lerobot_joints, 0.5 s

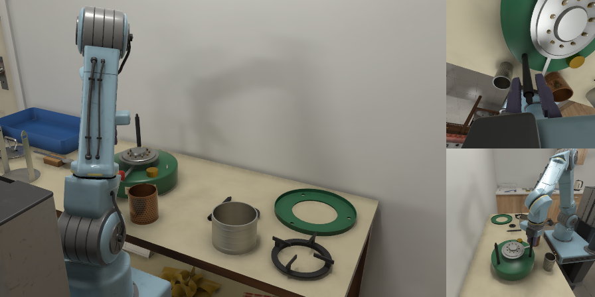R joints -13 19 30 110 -29 63 -4, 408 265 169, 0 0 -100, 58 -81 0, 23. Torso joints 455. Camera -472 -569 668, 81 41 -41, 46 -89 1
{"j1.pos": -13.2, "j2.pos": 18.8, "j3.pos": 30.1, "j4.pos": 109.9, "j5.pos": -28.6, "j6.pos": 63.2, "j7.pos": -4.0, "grip.pos": 31, "t1.pos": 455.2}

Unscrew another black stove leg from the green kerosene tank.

{"j1.pos": -23.1, "j2.pos": 18.7, "j3.pos": 16.8, "j4.pos": 107.9, "j5.pos": -23.5, "j6.pos": 63.5, "j7.pos": 51.6, "grip.pos": 31, "t1.pos": 455.2}
